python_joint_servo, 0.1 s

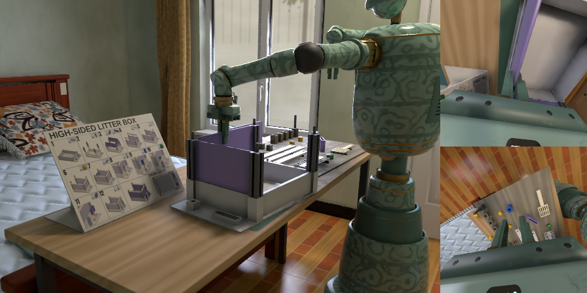R joints 112 46 -97 98 -115 114 -75, 481 -234 1133, 0 0 -100, -100 0 0, 24. L joints 98 100 -107 83 117 -90 -71, 285 666 964, -1 1 -100, -99 -16 0, 5. Torso joints 373. Base. Camera -746 1544 1265, 75 -62 -23, -64 -77 0
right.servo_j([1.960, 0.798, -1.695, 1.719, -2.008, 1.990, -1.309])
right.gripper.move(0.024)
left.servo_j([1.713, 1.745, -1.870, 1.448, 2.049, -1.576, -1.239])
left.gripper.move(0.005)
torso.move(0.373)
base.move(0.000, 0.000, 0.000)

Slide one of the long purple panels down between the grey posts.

left.servo_j([1.706, 1.742, -1.881, 1.445, 2.046, -1.554, -1.248])
left.gripper.move(0.000)
